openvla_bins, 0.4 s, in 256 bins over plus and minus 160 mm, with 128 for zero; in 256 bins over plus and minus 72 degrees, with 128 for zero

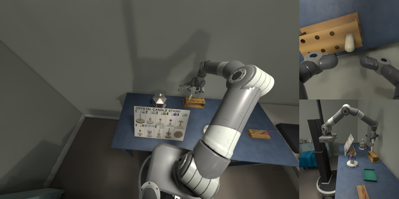R 408 -69 946, 0 60 80, -92 -31 23, 35, tips 0 -30 158, 30 122 159, 0 28 160, -30 125 157. Base. Camera 905, 0 -60 -80

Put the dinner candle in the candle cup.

127 150 157 128 128 128 59 128 128 128 128 128 128 128 128 128 128 128 128 128 128 128
